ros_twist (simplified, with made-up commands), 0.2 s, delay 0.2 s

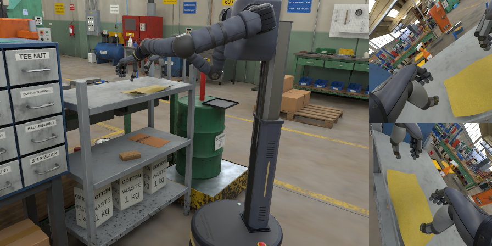R 465 -303 1087, 5 -1 -100, 99 -9 5, 68, tips 15 5 125, 21 88 125, 4 88 126, -12 89 121, -27 90 108. L 614 -150 1097, 18 -16 -97, -72 65 -24, 44, tips 15 -17 124, 21 -76 125, 4 -76 125, -12 -77 122, -28 -79 109. Camera 561 1457 1375, -15 -94 -31, -99 15 4

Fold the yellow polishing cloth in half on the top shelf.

right_twist: {linear: {x: 0.048, y: 0.052, z: -0.045}, angular: {x: 0.02, y: 0.06, z: 0.27}}
right_gripper: {position: 0.068}
right_thumb: {thumb_x: 0.000, thumb_y: 0.000, thumb_z: 0.000}
right_index: {index_x: 0.000, index_y: 0.000, index_z: 0.000}
right_middle: {middle_x: 0.000, middle_y: 0.000, middle_z: 0.000}
right_ring: {ring_x: 0.000, ring_y: 0.000, ring_z: 0.000}
right_little: {little_x: 0.000, little_y: 0.000, little_z: 0.000}
left_twist: {linear: {x: -0.038, y: 0.078, z: 0.009}, angular: {x: 0.04, y: 0.01, z: -0.04}}
left_gripper: {position: 0.044}
left_thumb: {thumb_x: 0.000, thumb_y: 0.000, thumb_z: 0.000}
left_index: {index_x: 0.000, index_y: 0.000, index_z: 0.000}
left_middle: {middle_x: 0.000, middle_y: 0.000, middle_z: 0.000}
left_ring: {ring_x: 0.000, ring_y: 0.000, ring_z: 0.000}
left_little: {little_x: 0.000, little_y: 0.000, little_z: 0.000}
